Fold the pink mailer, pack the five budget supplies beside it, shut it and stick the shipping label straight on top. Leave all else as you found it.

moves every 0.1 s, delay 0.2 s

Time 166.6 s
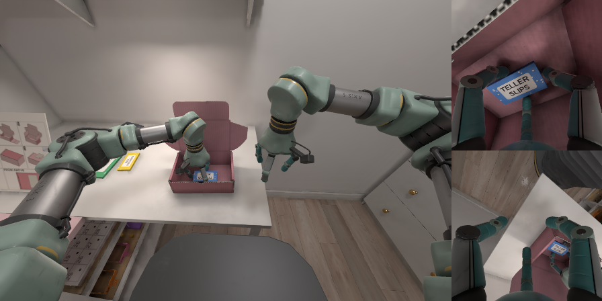C542 R533589330500600500400501498072t500455647i538523647m462522647e599538309 L472624352500600500400500498072t500542646i538478646m461477646e410563319

L500461498t500501500
L500439499
L498428498500501500500
L482437496500507500500
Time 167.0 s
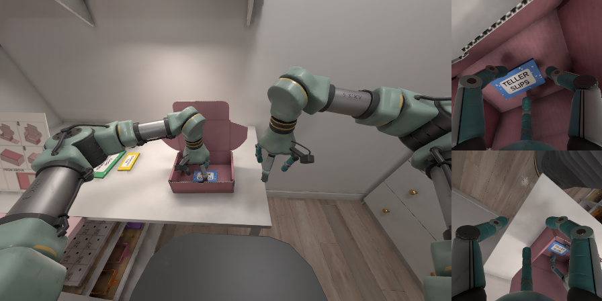C542 R533589330501600500400501498072t500455647i538523647m462522647e599538309 L472618352500600500400500498072t500544646i538478646m461477646e409561319

L458455493500516500500
L436476491500525500500
L423491490500531500500
L419498491500533500500
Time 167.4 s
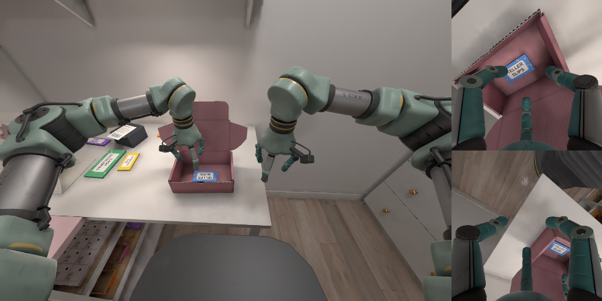C542 R533589330500600500400500498072t500455647i538523647m462522647e599538309 L464599351500600500400500509073t500544646i538478646m461477646e405547317

L418500492500533501500
L419499498500534502500
L421499507500535503500
L425498520500535505500
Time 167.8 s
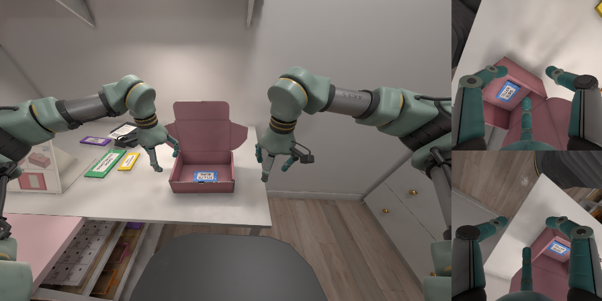C542 R534589330501600500400501498072t500455647i538523647m462522647e600538309 L438598348500600500410500544073t500544646i538478646m461477646e386543304

L431498534500535506500
L436497545500534508500
L438498550501534509500
L439499552501534509500
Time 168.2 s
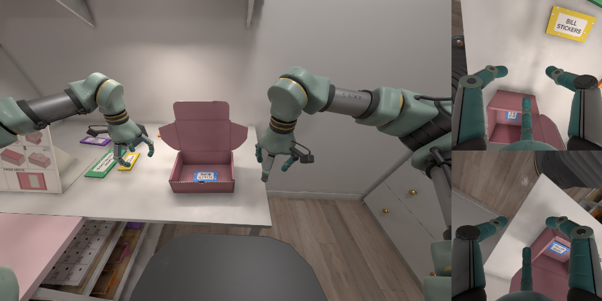C542 R534589331501600500400501498072t500455647i538523647m462522647e600538309 L413598356496600501435497576073t500544646i538478646m461477646e377541295

L441499551502534509500
L445499548502532509500
L449499543502529509500
L459499534502524507500
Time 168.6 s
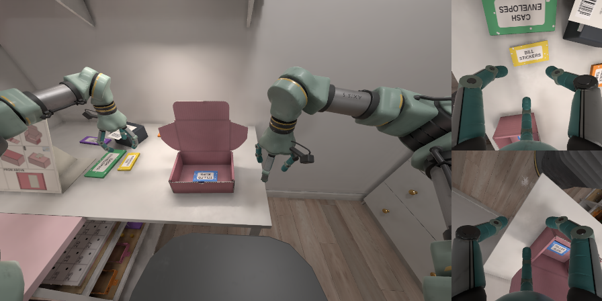C542 R534589330501600500400501498072t500455647i538523647m462522647e600538309 L391598373488599504469492595073t500544646i538478646m461477646e382539300

L470499524501517506500
L484498514501511504500
L493498506
L499498501
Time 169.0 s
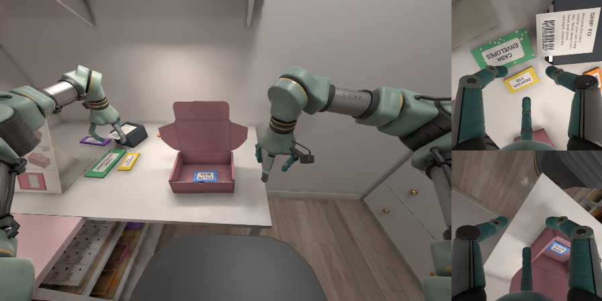C542 R534589330501600500400501498072t500455647i538523647m462522647e600538309 L377598384483598509495490599073t500544646i538478646m461477646e390540307

hold
hold
hold
hold
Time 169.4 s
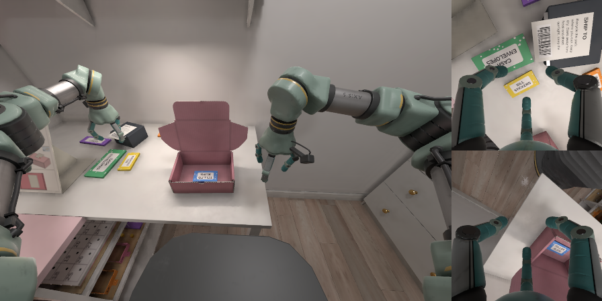C542 R534589330501600500400501498072t500455647i538523647m462522647e600538309 L376598385482598510499490599073t500544646i538478646m461477646e392540308

L503498498
hold
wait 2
L503500497500500499500t500501500i501499500m499500500
L513513491497500493500t500502500
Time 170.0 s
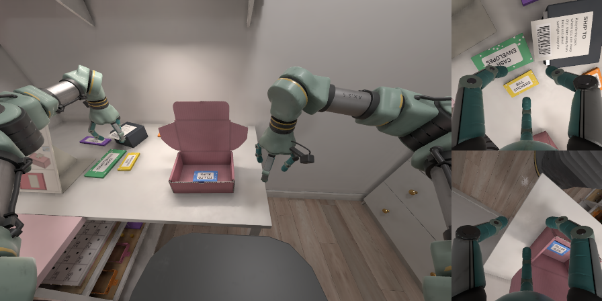C542 R534589330501600500400501498072t500455647i538523647m462522647e600538309 L377598385482598510499490599073t500544646i538478646m461477646e392540308

L523529485494499488500
L526541482492499485500
L523546483493499487500i501500500
L514546488495500491500
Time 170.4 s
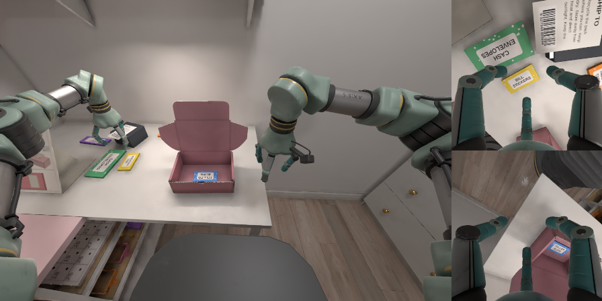C542 R534589330501600500400501498072t500455647i538523647m462522647e600538309 L381604383490599506497494600075t500546646i539477646m461477646e391542308

L507544493
L503536496499500498500
L502527498
L502515498
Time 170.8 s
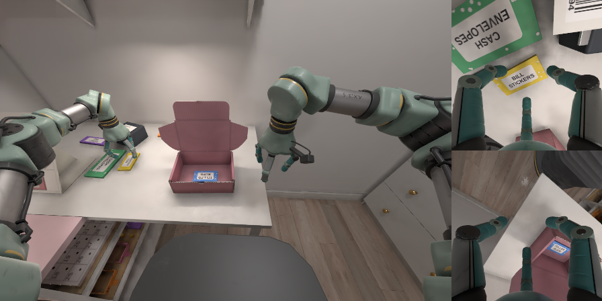C542 R534589330501600500400501498072t500455647i538523647m462522647e600538309 L386620379500600500497500600075t500546646i540477646m461477646e391551308

hold
hold
hold
hold
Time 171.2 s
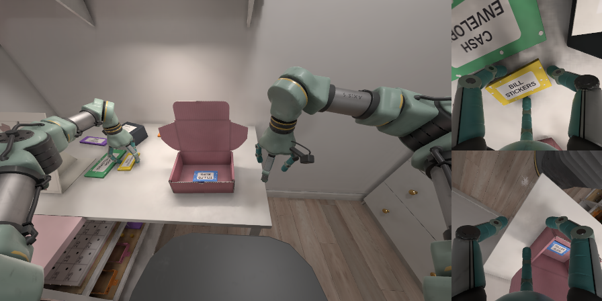C542 R534589330501600500400501498072t500455647i538523647m462522647e600538309 L386625379500600500497500600075t500546646i540477646m461477646e391555309

Lt500495500i496502500m504502500
hold
Li496502500m504502500
Lt500495500i496502500m504502500
Lt500495500i496502500m504502500
Li496502500m504503500
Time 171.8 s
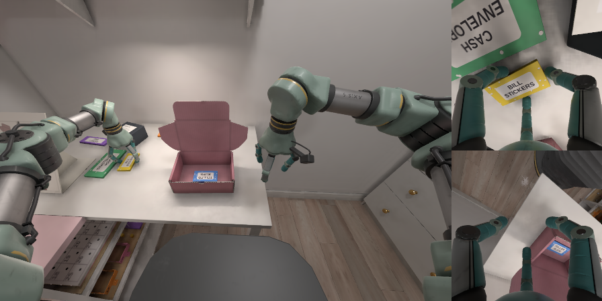C542 R534589330501600500400501498072t500455647i538523647m462522647e600538309 L386625379500600500497500600067t500542646i537479646m464479646e391555309

Lt500499500i498501500m502501500
Lt500496499i494503499m506504499
Lt500493498i490506497m510506497
hold
Li490505498
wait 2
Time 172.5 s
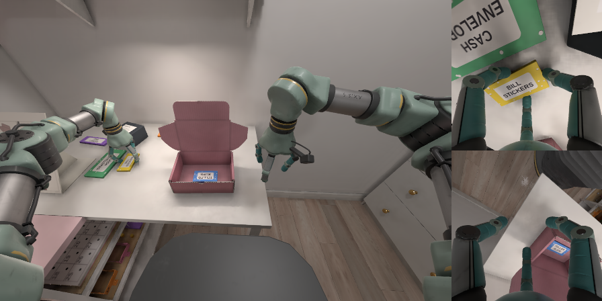C542 R534589330501600500400501498072t500455647i538523647m462522647e600538309 L386626379500600500497500600061t500538646i534481646m467481646e391556309

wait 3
L501485498
L501470499
L501449498
L502437496500499500500
L509435488500494500500m510504498
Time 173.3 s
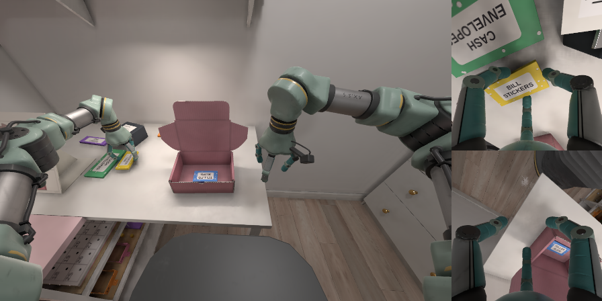C542 R534589330501600500400501498072t500455647i538523647m462522647e600538309 L386618379500600500497500600061t500538646i534481646m467481646e391551308

L519442479500488500500
L533461468500480500500
L545479460500474500500
L553492453499469500500
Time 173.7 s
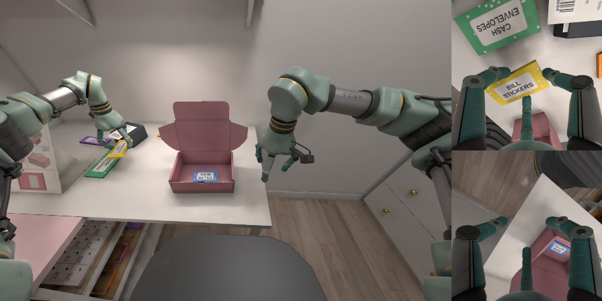C542 R534589330501600500400501498072t500455647i538523647m462522647e600538309 L389601375500600501489499599061t500538646i534481646m467481646e387542305

L557496449499466500500
L560497449499465499500
L562497451500464499500
L566498460500463499500
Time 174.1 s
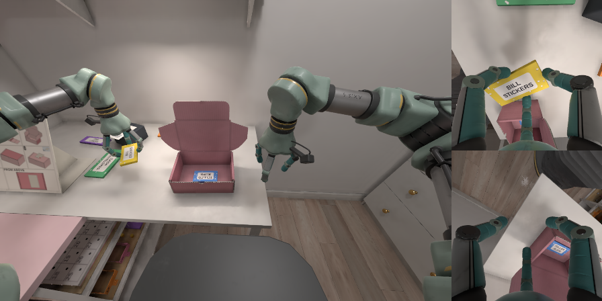C542 R534589330501600500400501498072t500455647i538523647m462522647e600538309 L406597361499600501455499589061t500538646i534481646m467481646e379540296

L571499470499463499500
L576500485499463499500
L578500497499464499500
L580500504499464499500
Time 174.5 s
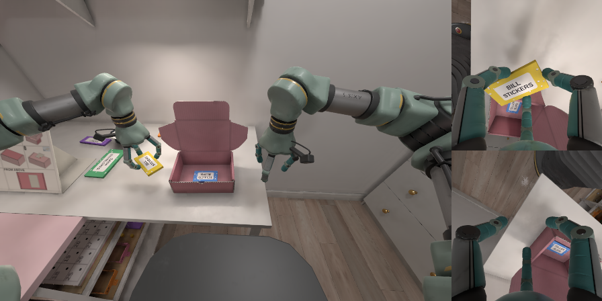C542 R534589331501600500400501498072t500455647i538523647m462522647e600538309 L431597348500600501419499559061t500537646i534481646m467481646e381542299

L580500506499465499500
L575500505500467499500
L567498505500470500500
L552497504500476500500
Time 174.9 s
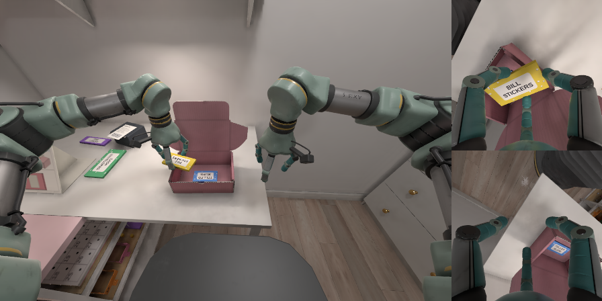C542 R534589330501600500400501498072t500455647i538523647m462522647e599538309 L454597350500600500404500527061t500537646i534481646m467481646e393544310

L536497504500483500500
L520498502
L508499500501496499500
hold
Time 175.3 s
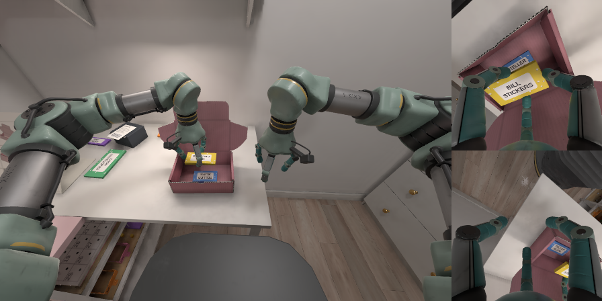C542 R533589330501600500400501498072t500455647i538523647m462522647e599538309 L471597351499600500400499500060t500537646i534481646m467481646e408545319

L500499499
Li489504498m510504498
hold
hold
hold
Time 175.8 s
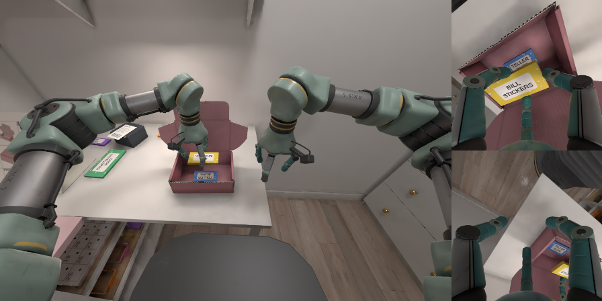C542 R533589330500600500400501498072t500455647i538523647m462522647e599538309 L473597352500600501400500498060t500537646i534481646m467481646e410546319

hold
L499498499
L498499499
hold
L498499499
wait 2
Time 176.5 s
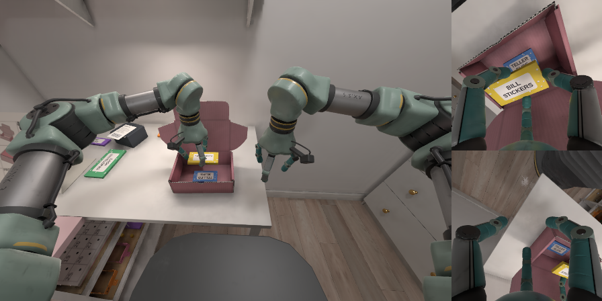C542 R533589330500600500400500498072t500455647i538523647m462522647e599538309 L472597352500600501400500498060t500537646i534481646m467481646e410546319

hold
L500513499
L500529499499500500500
L499542498
